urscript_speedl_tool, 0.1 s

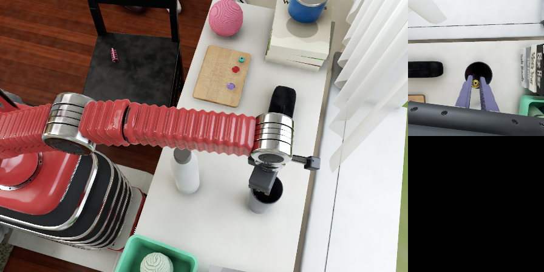R 149 899 250, 11 99 -1, -42 4 -91, 18. Camera 1113, -1 92 38, 100 1 0

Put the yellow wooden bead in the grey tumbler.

speedl(in_tool([0.014, 0.010, 0.005, 0.02, -0.01, 0.03]), a=5)
rq_move(224)
